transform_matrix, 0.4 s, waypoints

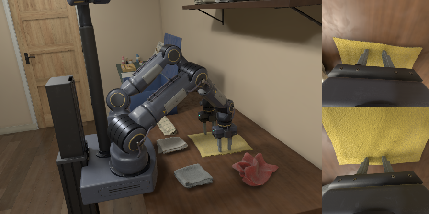R 540 46 23, 0 0 -100, 100 0 0, 40. L 544 258 23, 0 0 -100, 100 0 0, 40. Base. Camera 20 -1136 711, 17 93 -33, 97 -21 -8
right matrix: -0.003 1.000 -0.002 0.540 1.000 0.003 0.004 0.046 0.004 -0.002 -1.000 0.023; gripper: 0.040
left matrix: 0.000 1.000 0.002 0.544 1.000 0.000 0.003 0.258 0.003 0.002 -1.000 0.023; gripper: 0.040
base: 0.000 0.000 0.000

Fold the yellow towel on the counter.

right matrix: -0.003 1.000 -0.002 0.540 1.000 0.003 0.004 0.046 0.004 -0.002 -1.000 0.017
left matrix: 0.000 1.000 0.003 0.543 1.000 0.000 0.002 0.258 0.002 0.003 -1.000 0.017
